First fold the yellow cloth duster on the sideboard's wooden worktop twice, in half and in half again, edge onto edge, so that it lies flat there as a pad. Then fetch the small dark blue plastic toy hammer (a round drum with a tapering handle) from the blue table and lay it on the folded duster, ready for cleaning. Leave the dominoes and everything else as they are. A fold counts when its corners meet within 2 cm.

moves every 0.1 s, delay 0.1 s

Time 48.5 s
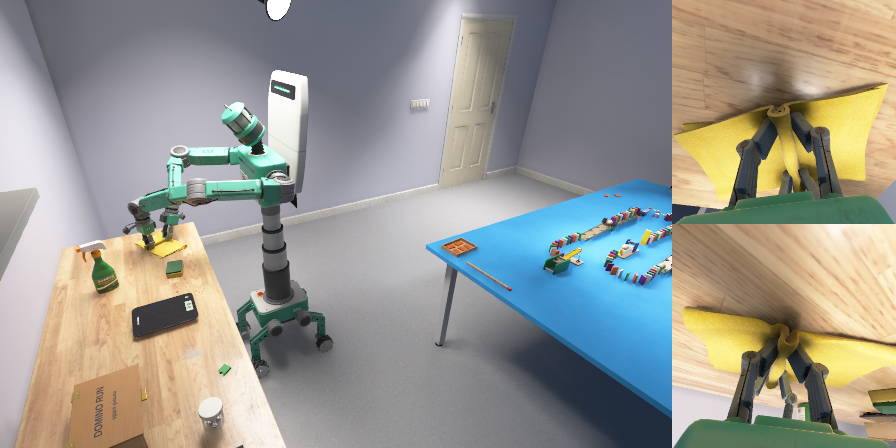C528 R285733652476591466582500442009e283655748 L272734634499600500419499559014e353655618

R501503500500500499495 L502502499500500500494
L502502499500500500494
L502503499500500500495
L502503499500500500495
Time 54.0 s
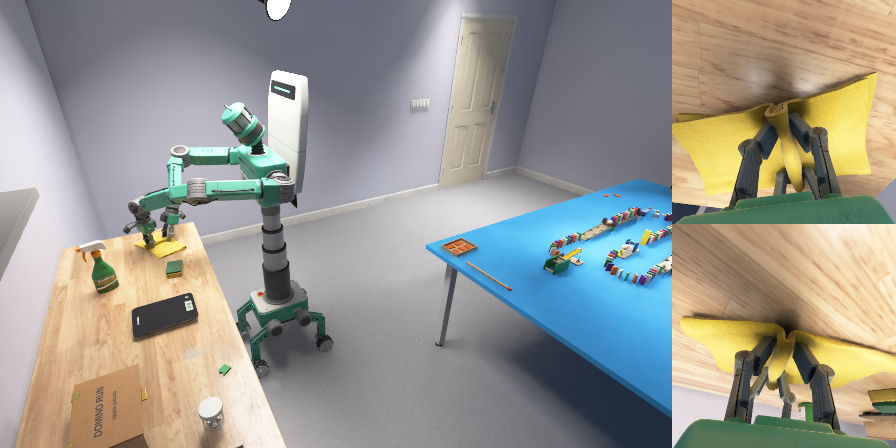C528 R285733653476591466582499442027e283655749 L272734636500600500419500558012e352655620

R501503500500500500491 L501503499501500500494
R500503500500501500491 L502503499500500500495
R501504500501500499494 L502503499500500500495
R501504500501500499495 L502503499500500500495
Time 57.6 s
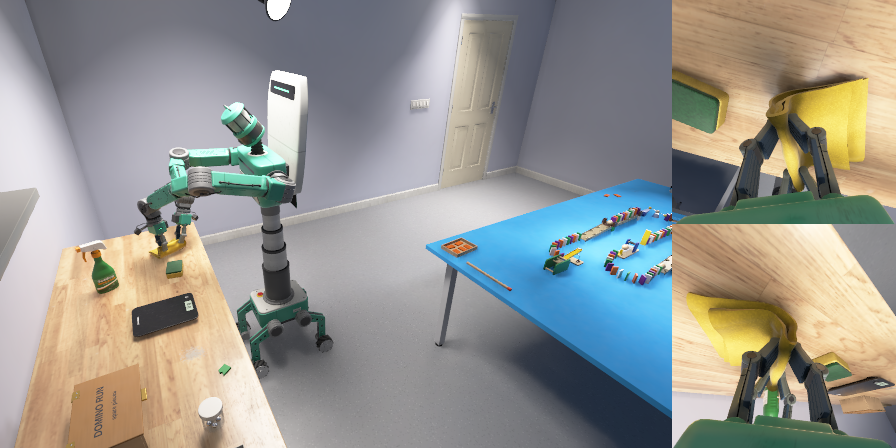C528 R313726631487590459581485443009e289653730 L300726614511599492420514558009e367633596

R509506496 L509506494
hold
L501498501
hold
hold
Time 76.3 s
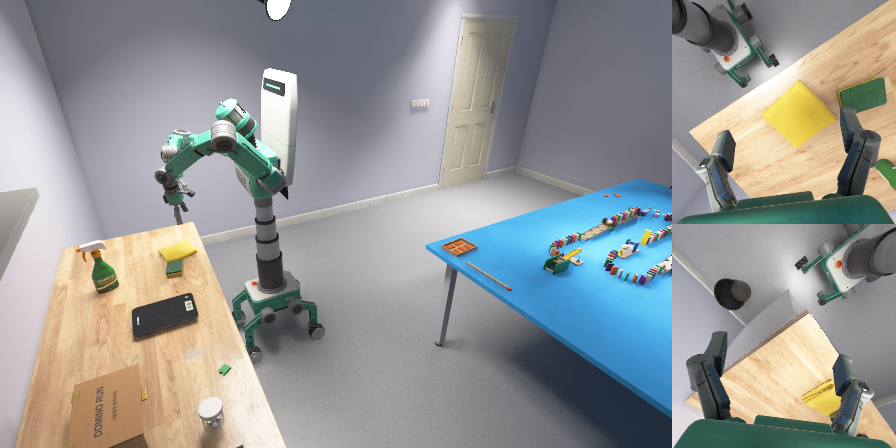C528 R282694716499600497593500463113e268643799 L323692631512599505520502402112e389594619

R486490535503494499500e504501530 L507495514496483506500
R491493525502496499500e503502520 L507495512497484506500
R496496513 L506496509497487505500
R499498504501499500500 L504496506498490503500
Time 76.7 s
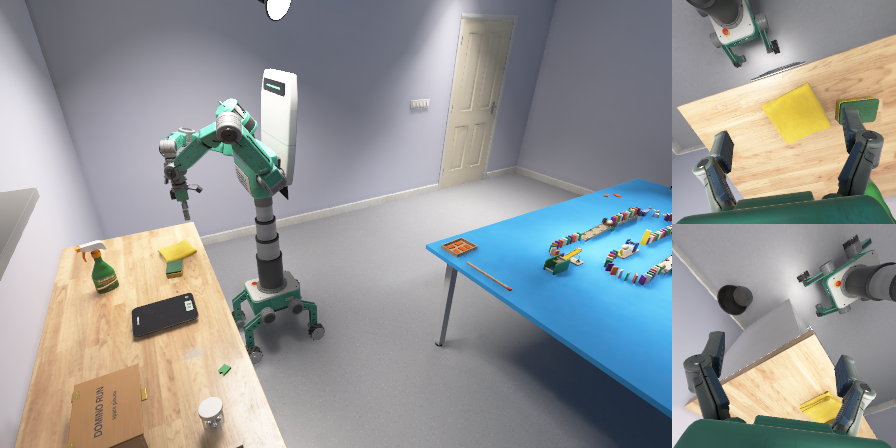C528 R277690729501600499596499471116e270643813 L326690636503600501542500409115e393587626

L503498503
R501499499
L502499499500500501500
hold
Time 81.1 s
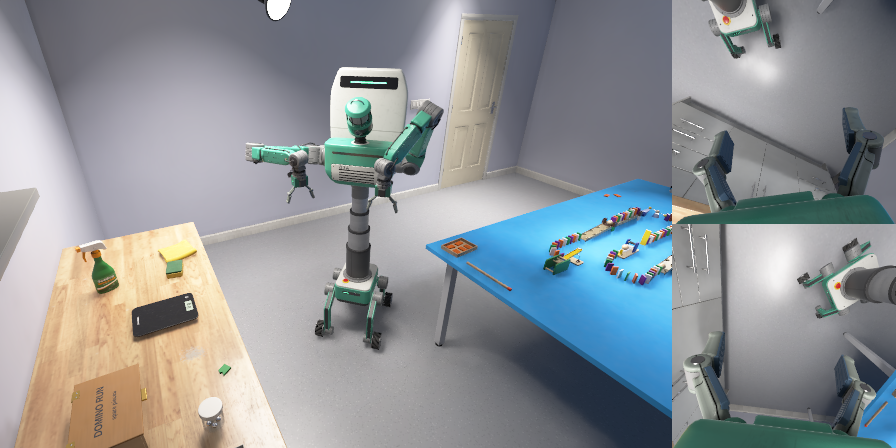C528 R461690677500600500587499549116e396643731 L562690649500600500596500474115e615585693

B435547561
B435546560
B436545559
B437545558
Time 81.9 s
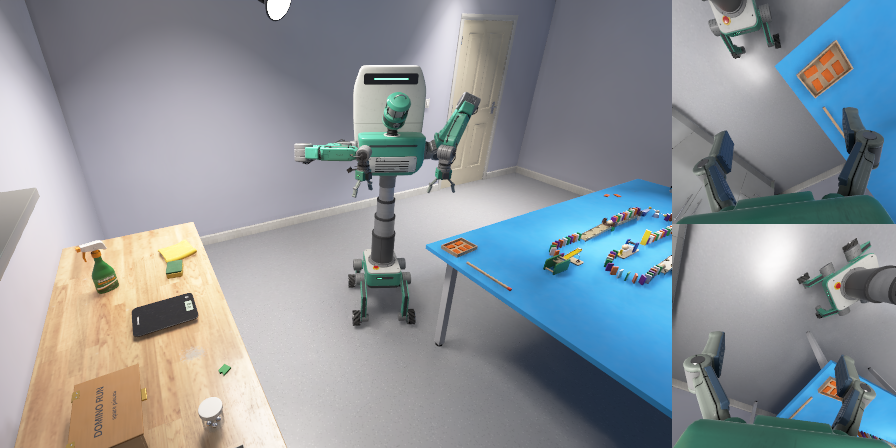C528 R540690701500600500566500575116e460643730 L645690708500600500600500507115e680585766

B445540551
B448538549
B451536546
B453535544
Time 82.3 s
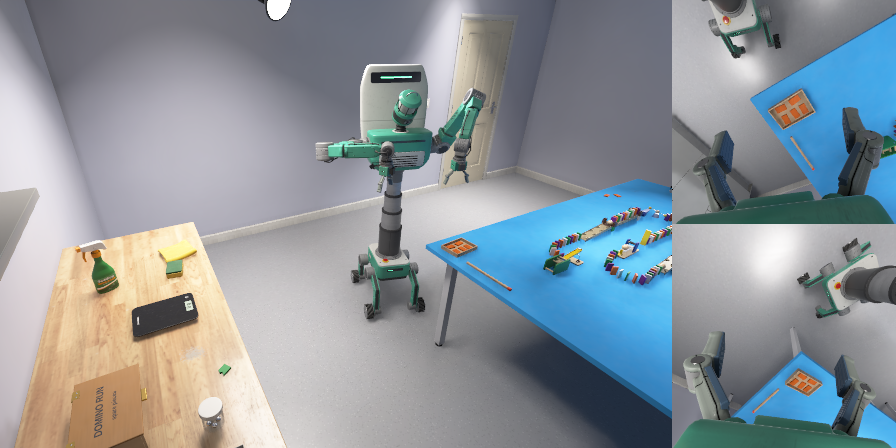C528 R571690720500600500555500584116e488643737 L673690742500600500598500522115e700585804

B455533542
B458531540
B461529537
B464527534
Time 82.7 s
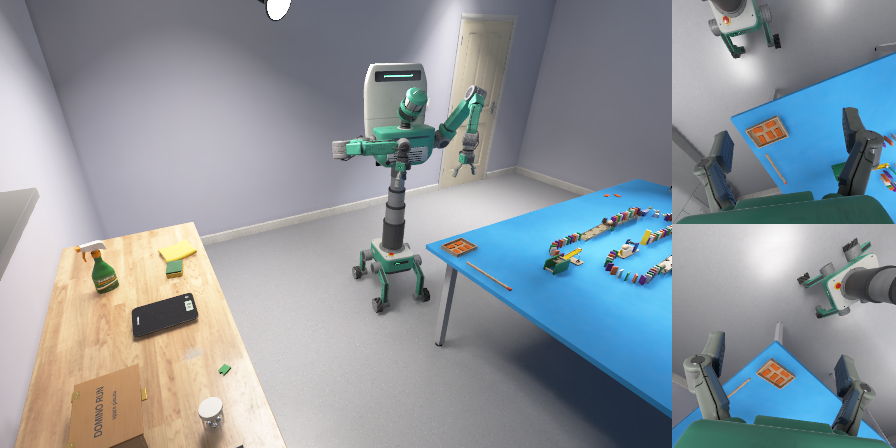C528 R594690738500600500544500590116e510643745 L693690772500600500594500533115e711585838

B467525531
B471522528
B474520525
B477517522
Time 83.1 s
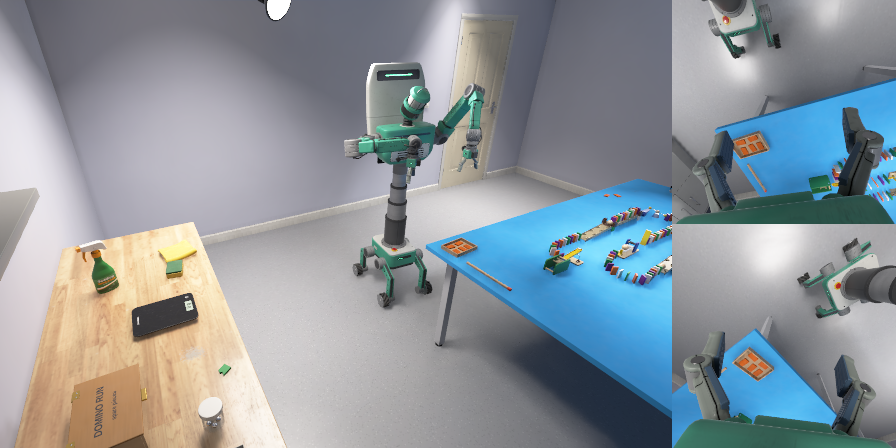C528 R610690754500600500536500593116e525643753 L706690797500600500591500542115e718585864

B481515518
B484512515
B488510512
B491507509
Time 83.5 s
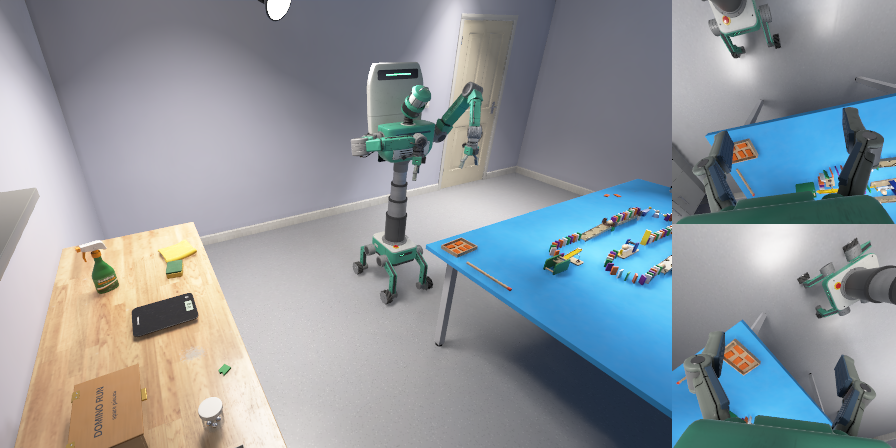C528 R619690764500600500531500595116e534643758 L712690812500600500589500546115e721585879

B495504505
B498502502
B501503500
B503507500
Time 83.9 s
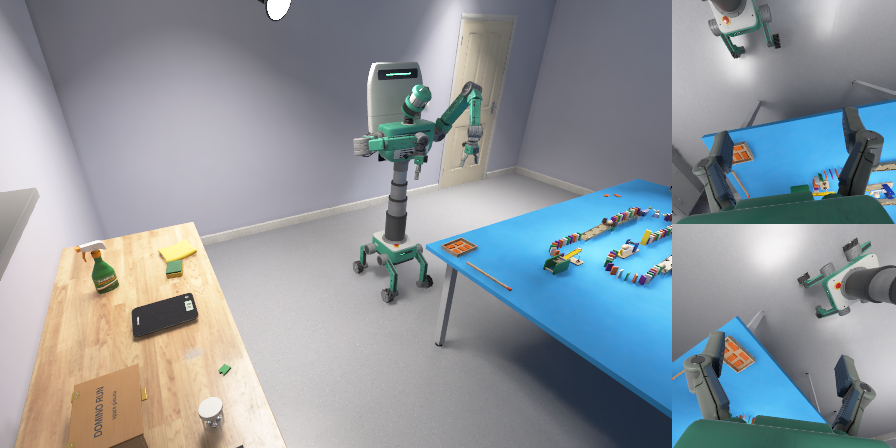C528 R622690767500600500529500596116e537643760 L714690817500600500588500548115e721585884

B505511500
B506516499
B508520499
B510525500
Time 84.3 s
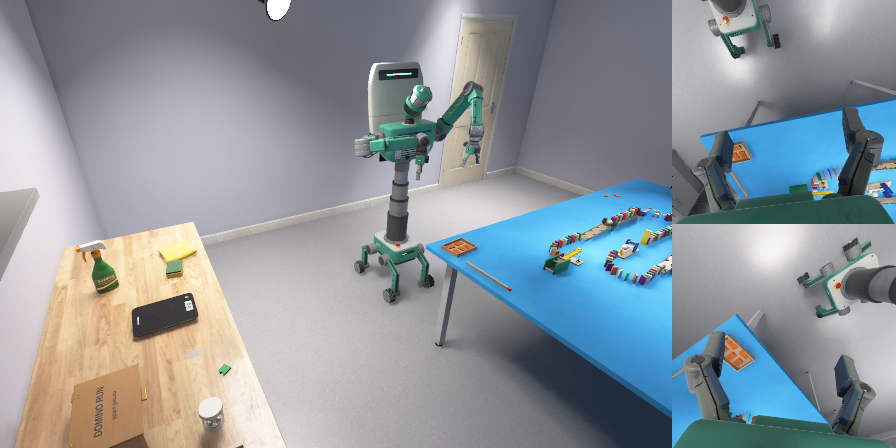C528 R624690767501600501529499596116e541643760 L717690816501600500588499548115e726585885

B512529500
B513533500
B514536500
B516540500
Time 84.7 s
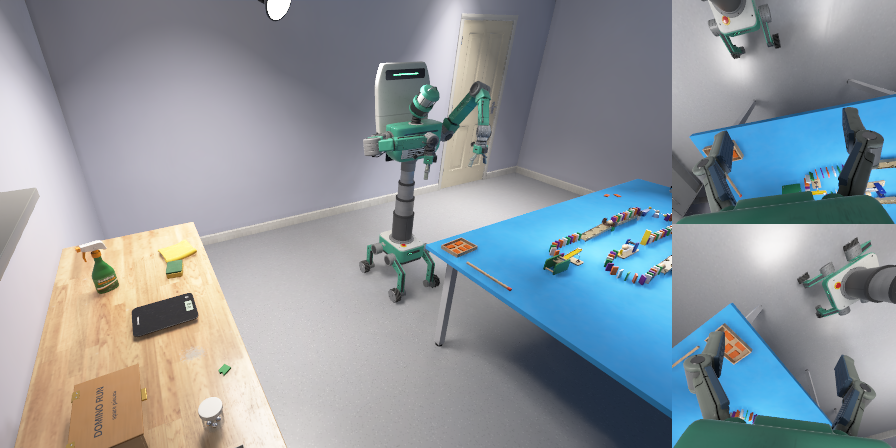C528 R638690769500600501529499596116e554643762 L730690818501600500588499548115e738585887

B518544500
B519548500
B520551500
B522555500
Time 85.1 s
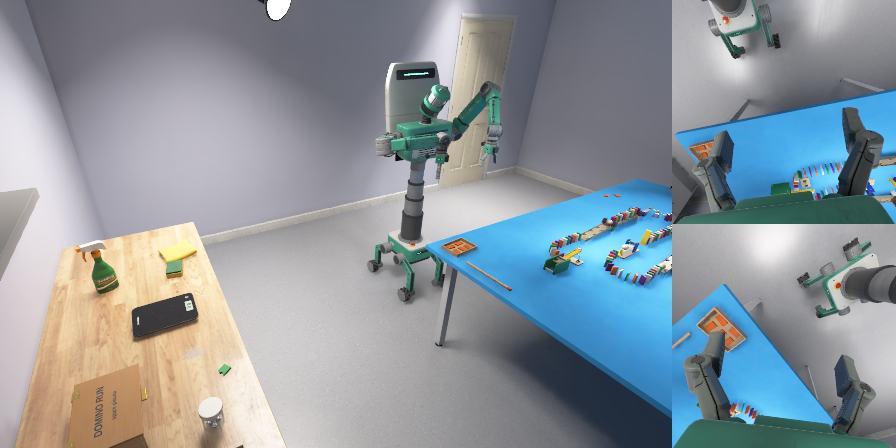C528 R656690771500600501529499596116e573643764 L748690820501600500588499548115e757585889

B523558500
B524560500
B525563500
B526565500
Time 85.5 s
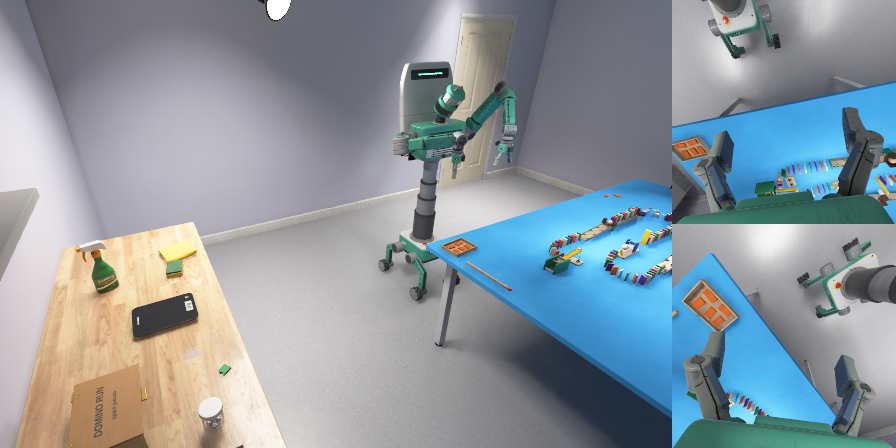C528 R681690774500600501529499596116e598643767 L773690823501600500588499548115e782585892

B527567499
B528569499
B528571500
B528572500
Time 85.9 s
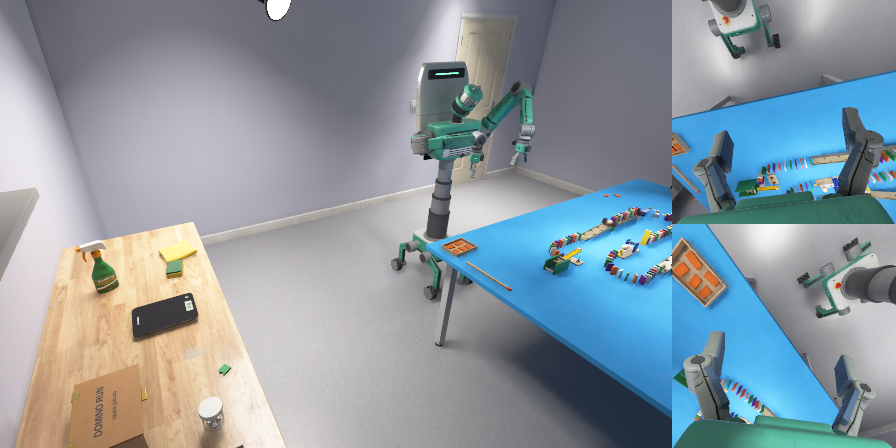C528 R710690777500600501529499596116e626643770 L802690826501600500588499548115e811585895

B529573500
B530574500
B530575500
B530575500
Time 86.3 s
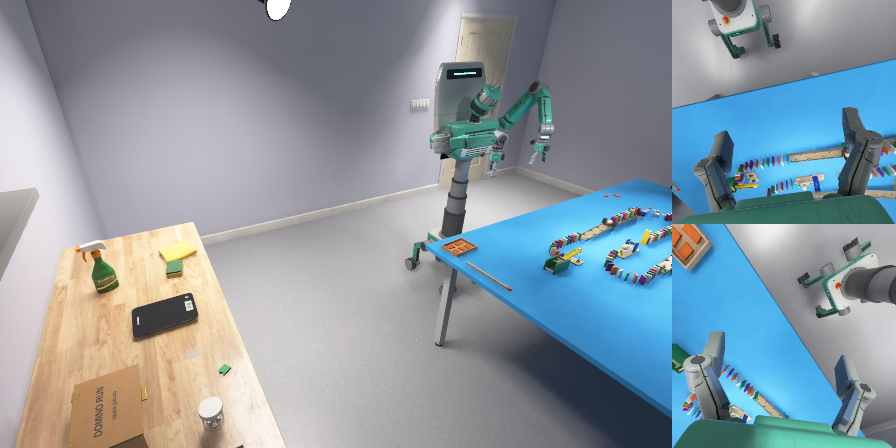C528 R742690781500600501529499596116e658643774 L834690830501600500588499548115e842585898

B530575500
B530575500
B529574500
B529573500
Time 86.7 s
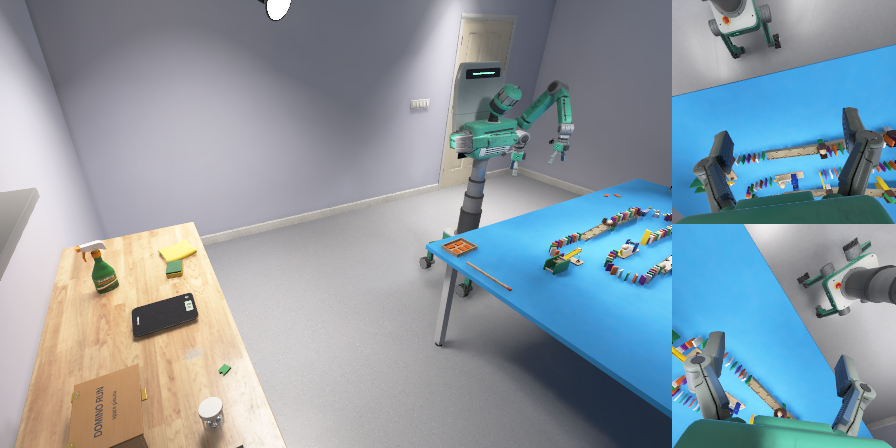C528 R775690784500600501529499596116e691643778 L867690834500600500588500548115e875585902

B529572500
B528571499
B528570499
B527568500
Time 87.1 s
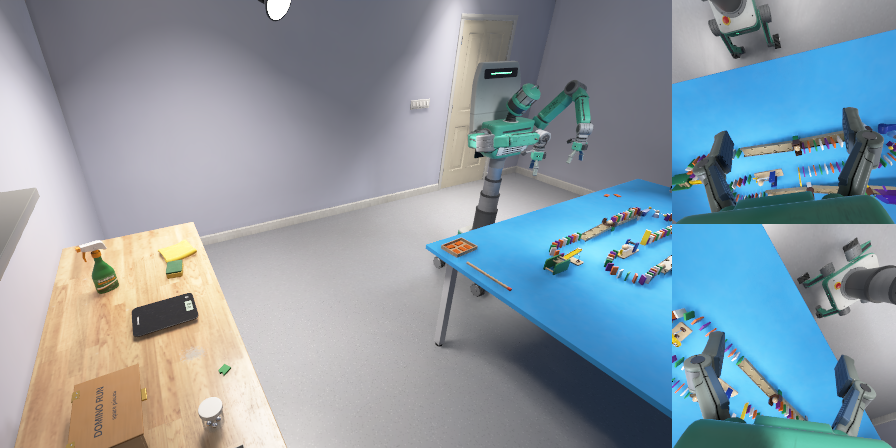C528 R806690788500600501529499596116e722643781 L898690837500600500588499548115e907585905

B526566500
B525564500
B524561500
B523558500
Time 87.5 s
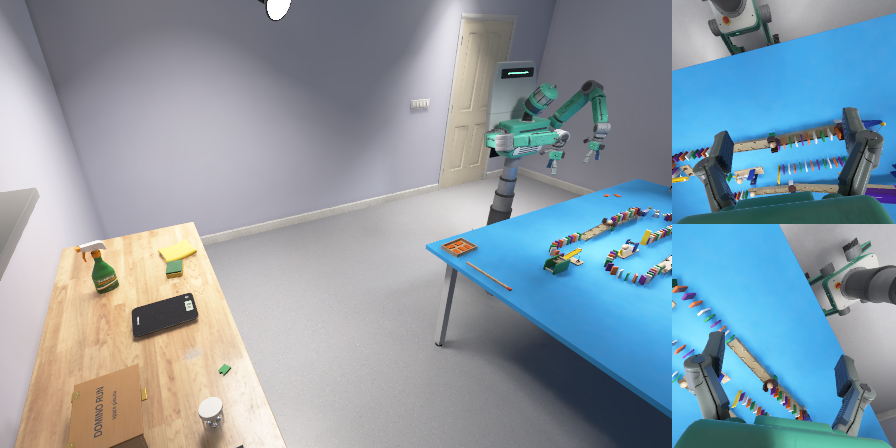C528 R835690791500600501529499596116e751643785 L928690840500600500588500548115e936585909

B522555500
B521552500
B520549500
B518545500
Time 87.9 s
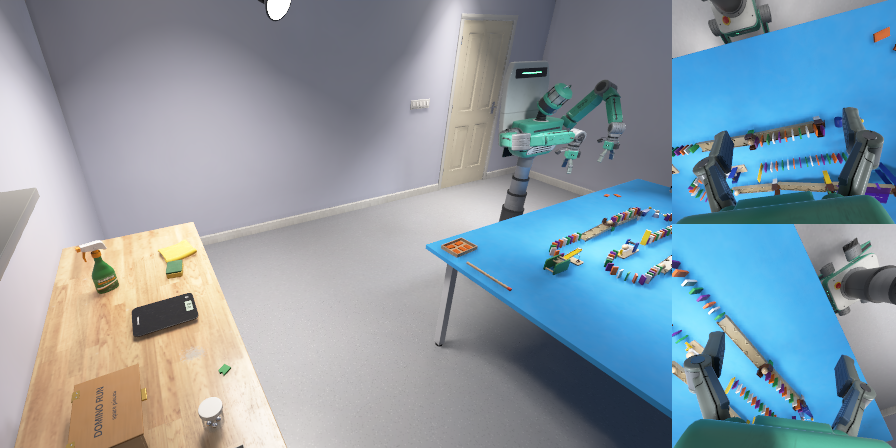C528 R860690794500600500529500596116e775643788 L952690843500600500588500548115e960585911

B516542500
B515538500
B514534500
B512529500
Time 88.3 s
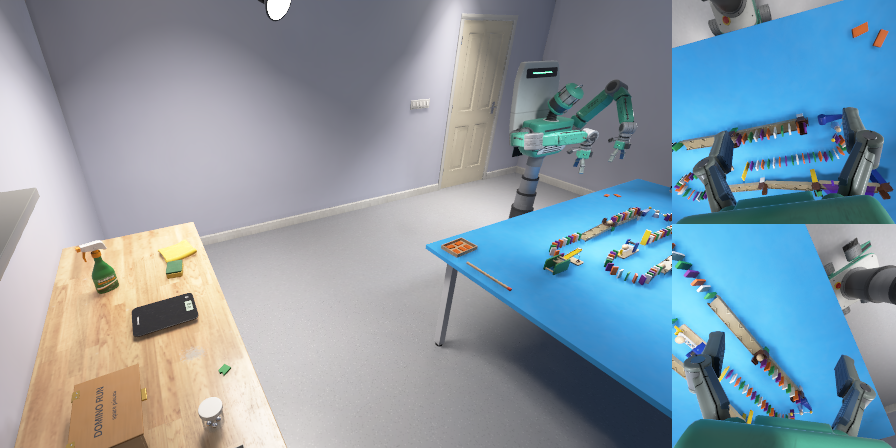C528 R879690796500600500529500596116e794643790 L971690846500600500588500548115e979585913

B510526500
B508521500
B507517500
B505512500
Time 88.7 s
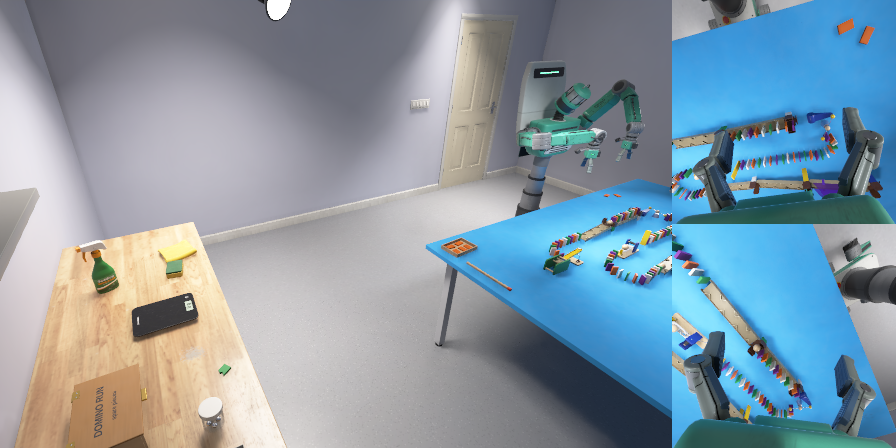C528 R890690797500600500529500596116e805643791 L983690847500600500588500548115e990585915

B503508500
hold
hold
hold
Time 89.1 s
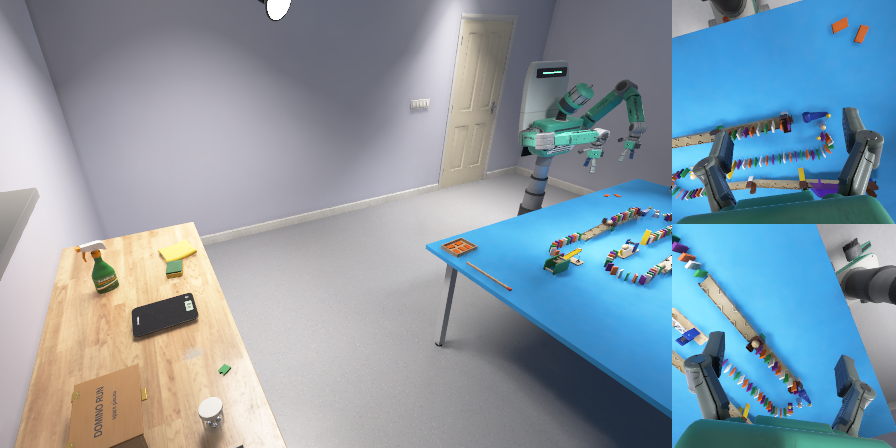C528 R894690798500600500529500596116e809643791 L987690847500600500588500548115e994585915

hold
hold
hold
hold
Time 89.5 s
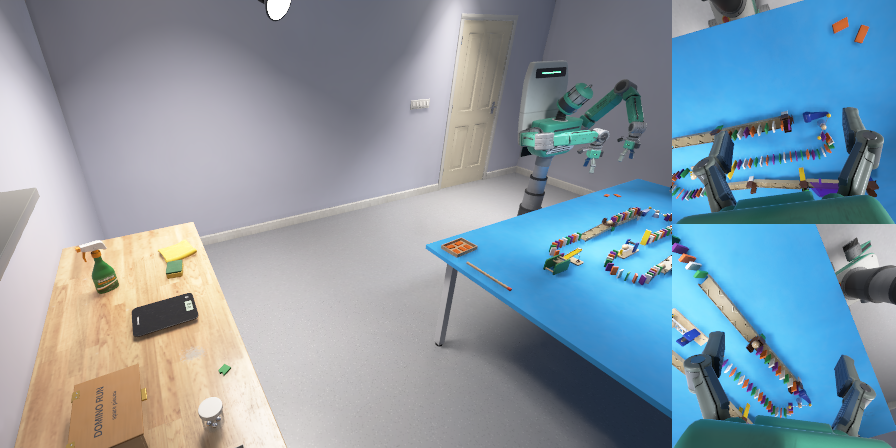C528 R894690798500600501529499596116e809643791 L986690847500600500588499548115e994585915

hold
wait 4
L504503498500496501500
L509507494500491502492
L514511489501486503500
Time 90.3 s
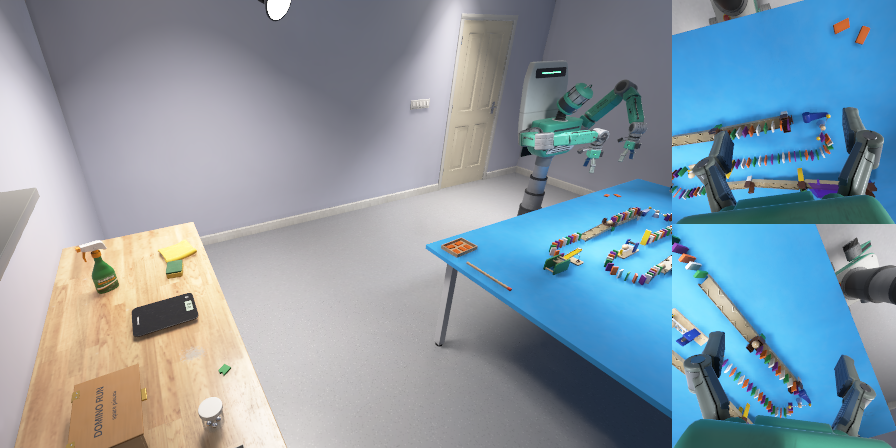C528 R893690798500600500529499596116e809643791 L987691846500600500586500551115e994585915

L517513486501483504486
L518515486501481505500
L518515486501481505489
L519515486501481504500
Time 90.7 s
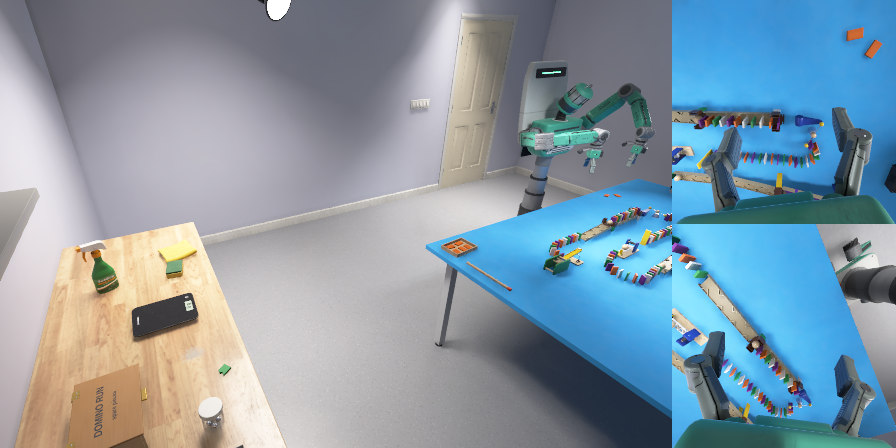C528 R894690798500600501529499596116e809643791 L994697840493600501571504570097e998590908

L518515485500481504494
L518515485500481504500
L518515485501481504494
L517515486501481504500
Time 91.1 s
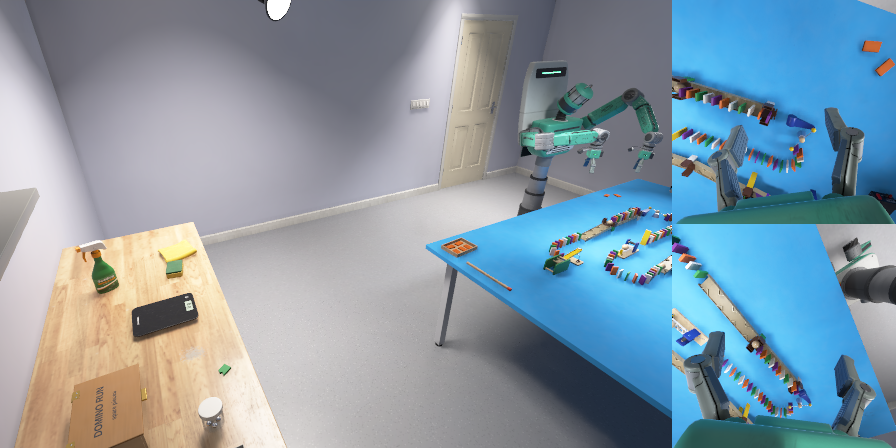C528 R894690798500600501529499596116e809643791 L999704834487599500550506587085e999596902

L516515487500481504494e513521487
L514515488500481504500
L514515489501481505494
L513515490501481505500
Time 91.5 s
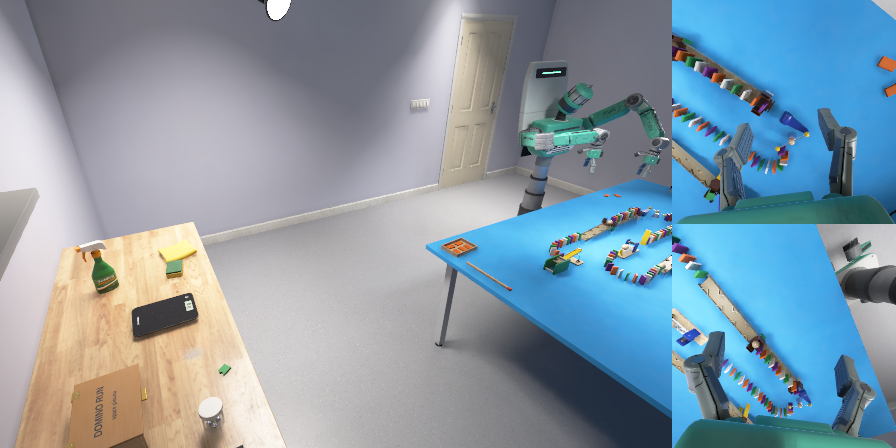C528 R894690798500600500529499596116e809643791 L999711828481598498524507597073e999604897

L512515491500481504496
L512517490500481504500
L512520489501481504500
L515528488501481504500
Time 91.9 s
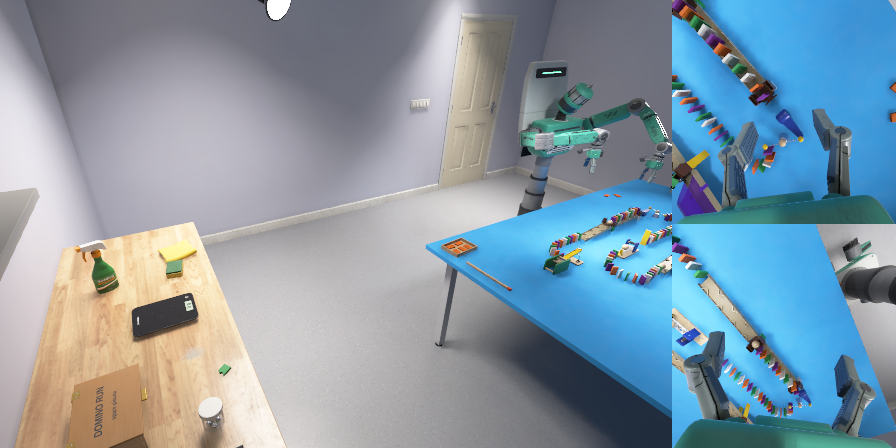C528 R894690798500600500529499596116e809643791 L999718823476597493497506600067e999611893

L516534487501481504497
L515537488500480504500
L513536489500481504500
L511535491500482504500
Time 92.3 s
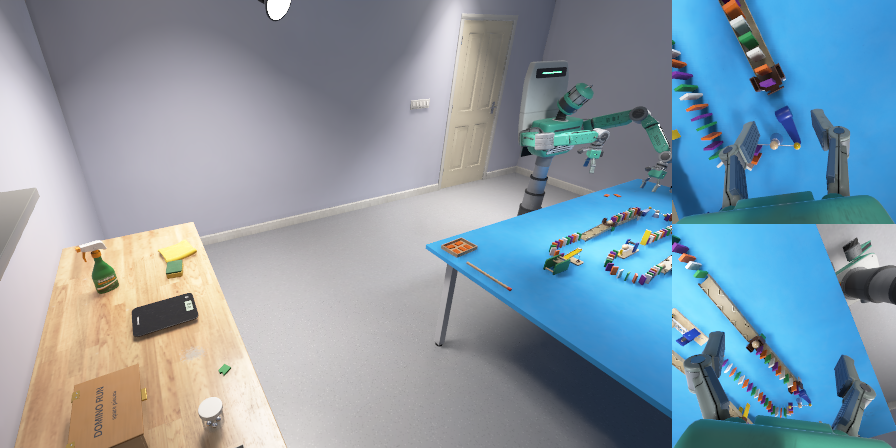C528 R894690798500600501529499596116e809643791 L999732818473595488469503595064e999623887

L508532493500483504500
L505525496500486503500
L503517498500490502497
L502508499
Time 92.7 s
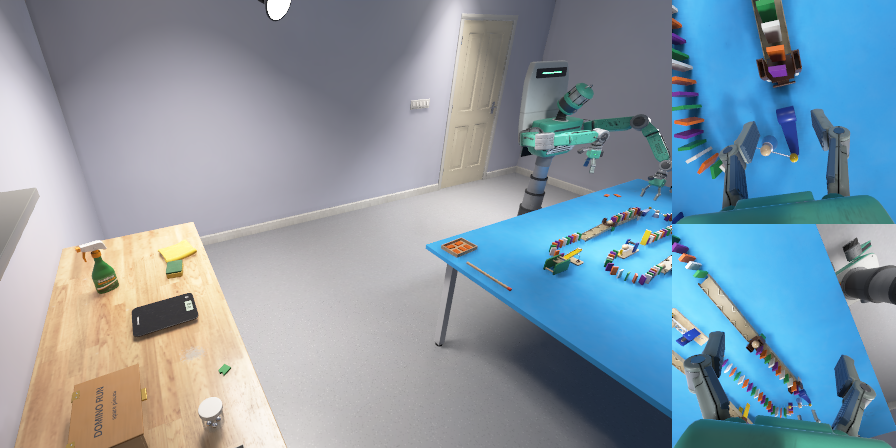C528 R894690798500600501529499596116e809643791 L999744815471594483450500586064e999635883

hold
hold
hold
hold
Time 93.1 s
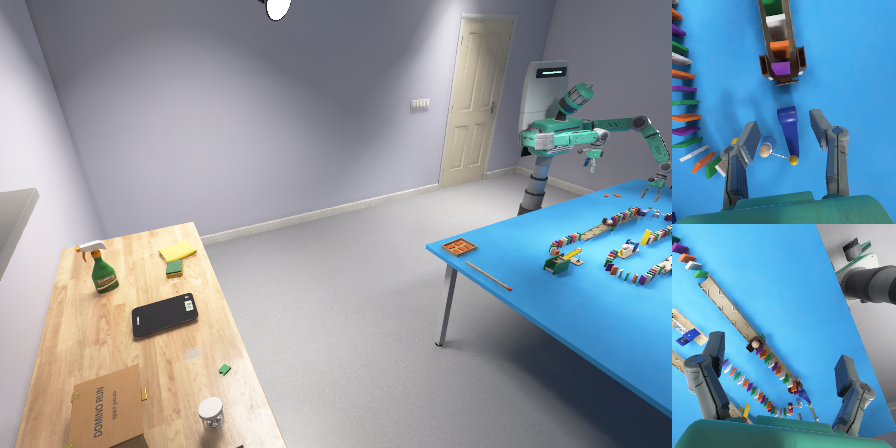C528 R894690798500600501529499596116e809643791 L999746814471594482447500585061e999637883

hold
L499498501
hold
L498497501
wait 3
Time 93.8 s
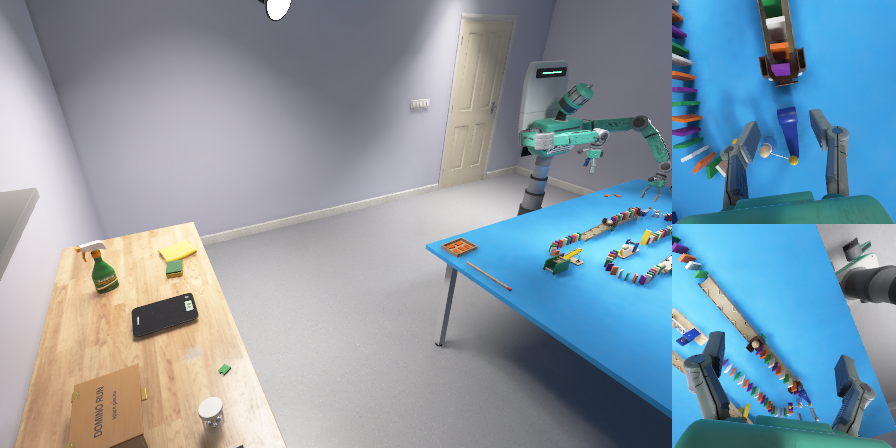C528 R894690798500600501529499596116e809643791 L999746814471594482448500585061e999636883

L500508501
L500519501500499500500
L499529502
L500533501e503533494
L500536502e503537494
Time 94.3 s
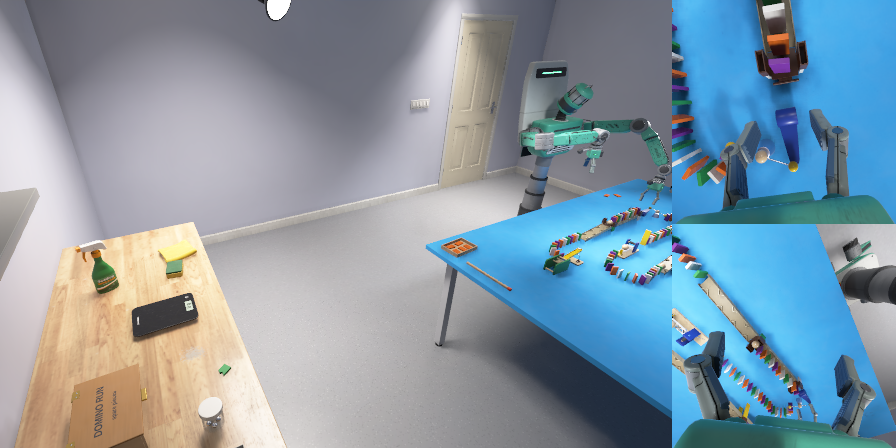C528 R894690798500600501529499596116e809643791 L999753814471594482447500585061e999642881

L501536502e501537495
L499531502
L499526501
L500518501
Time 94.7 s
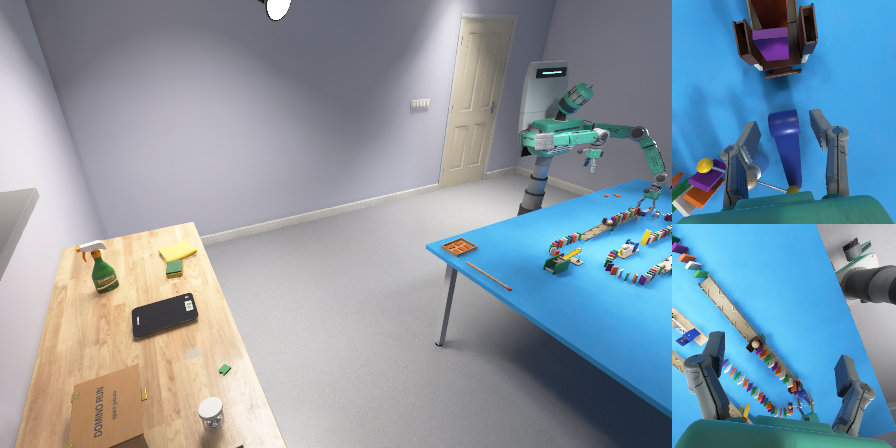C528 R894690798500600501529499596116e809643791 L999768814471594482447499585061e999655880

L500512501
L500505501
hold
hold
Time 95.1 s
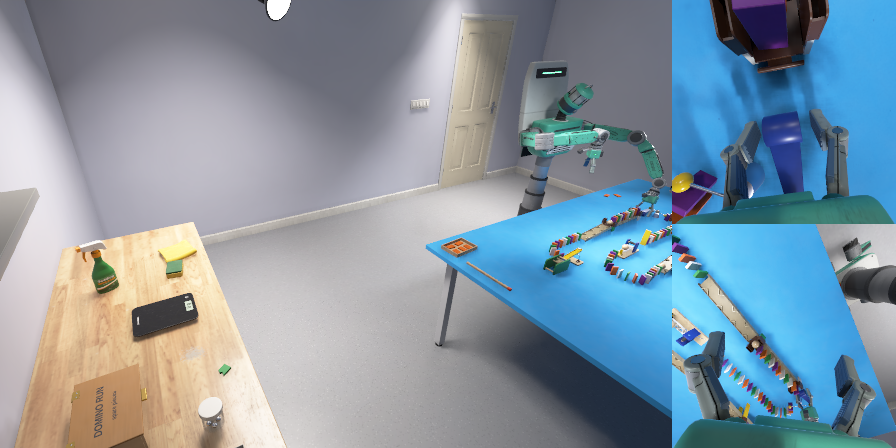C528 R894690798500600501529499596116e809643791 L999774814471594482447500585061e999661879

L499497501500500500481
hold
hold
hold
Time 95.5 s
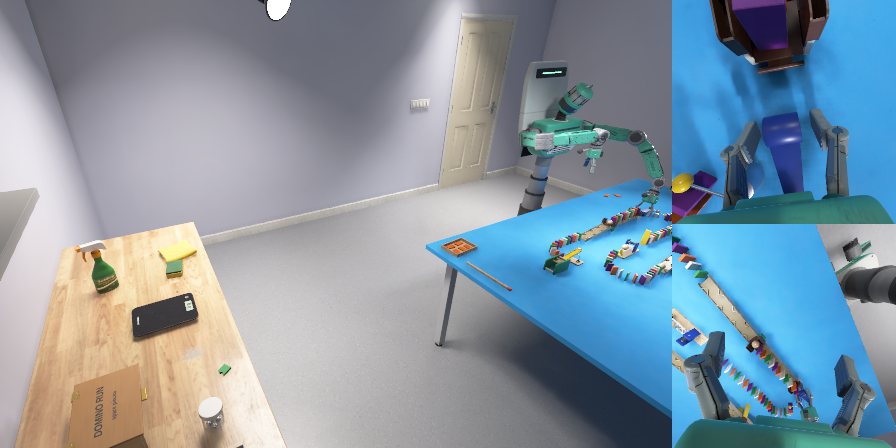C528 R894690798500600501529499596116e809643791 L999774814471594482447500585058e999661879

hold
hold
L500499501500500500484
hold
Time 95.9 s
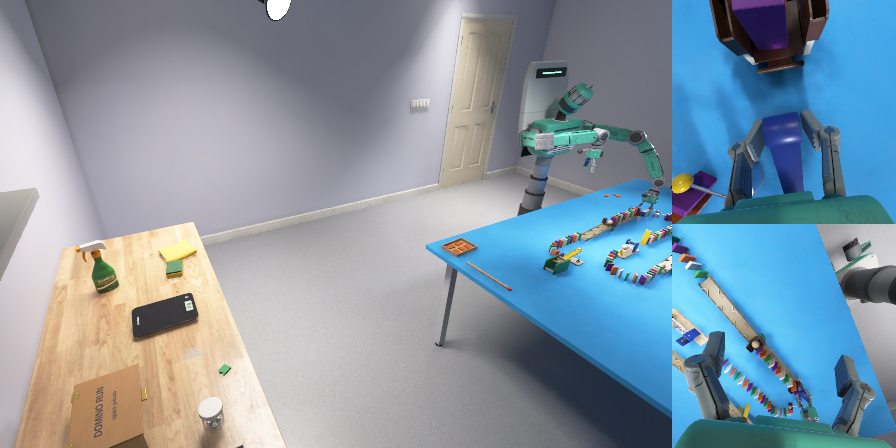C528 R894690798500600501529499596116e809643791 L999774814471594482447500585039e999661879

hold
hold
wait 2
L498498503499500502500
L497497504497500504500
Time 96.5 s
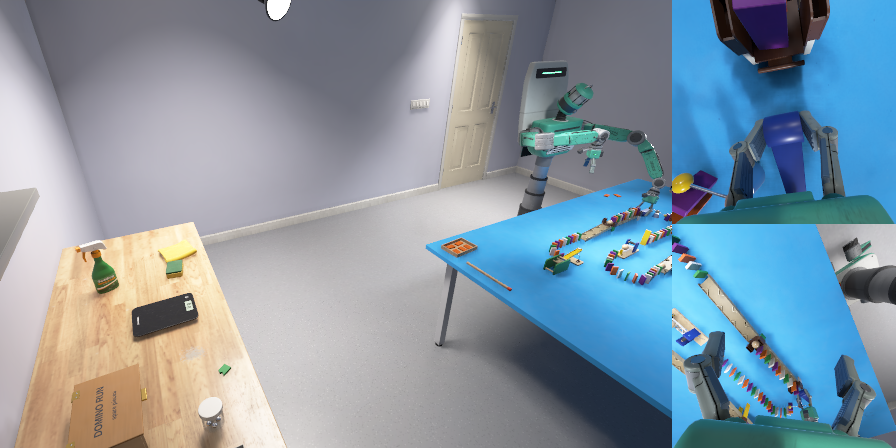C528 R894690798500600501529499596116e809643791 L999774814471594482447500585037e999661879

L495496508495500506500
L493495512495500508500
L485494524496500506500
L478494536
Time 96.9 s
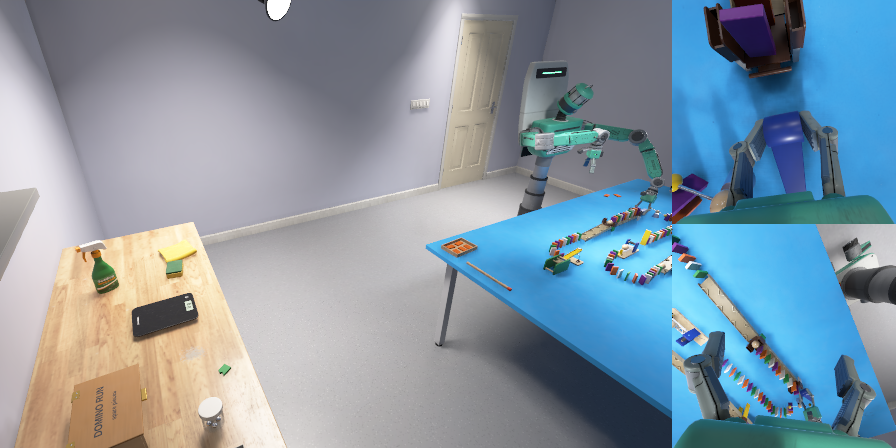C528 R894690798500600501529499596116e809643791 L999773818463590477447500585037e999660884

L472494545
L471494548
L471491548
L473485545501501500500
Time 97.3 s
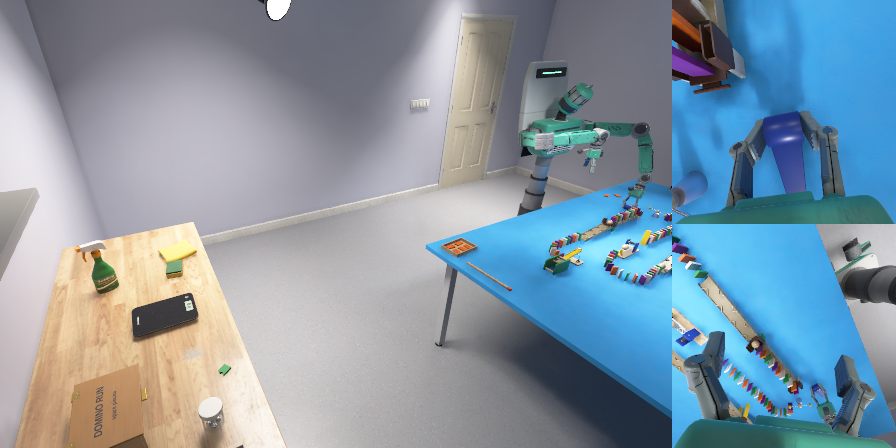C528 R894690798500600501529499596116e809643791 L999771835462589475447501585037e999651892

L477472537500504499500
L482460529500507497500
L488450519500509496500
L492446512500509496500
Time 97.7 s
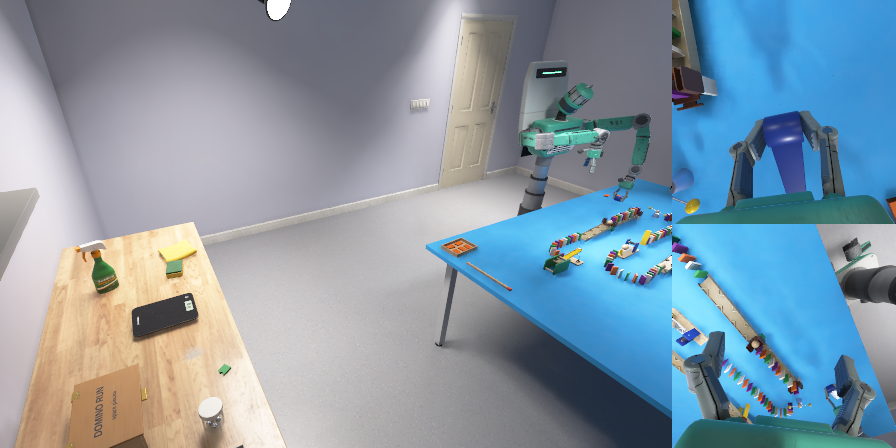C528 R894690798500600501529499596116e809643791 L999759850463590477452503588037e999637899

L493443507500509496500e480449509
L492444505500509496500e477451509
L492451503500511494500e474457505
L492460502500514493500
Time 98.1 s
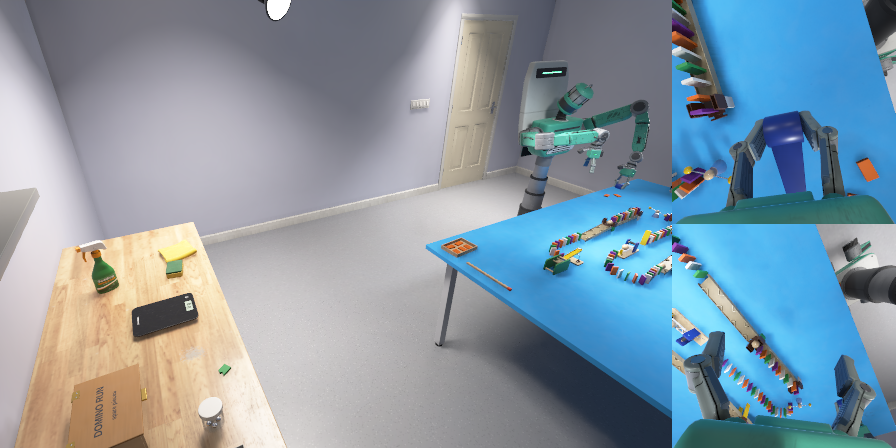C528 R894690798500600501529499596116e809643791 L997737852466592480463507593037e999615904

L493470500500516492500
L494476500499517492500
L494480499499518491500
L493480500499518491500
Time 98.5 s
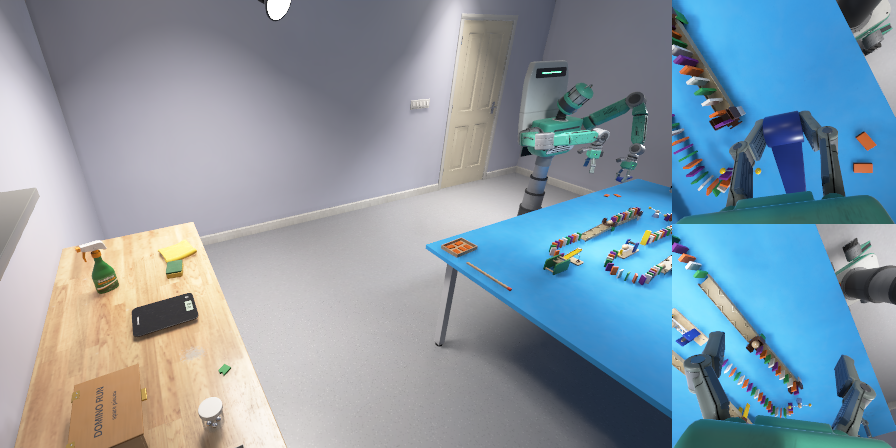C528 R894690798500600501529499596116e809643791 L995726853473595486486510598037e999602905

L493480499499518491500
L493481499498518491500
L492481499498518492500
L492481499498517492500
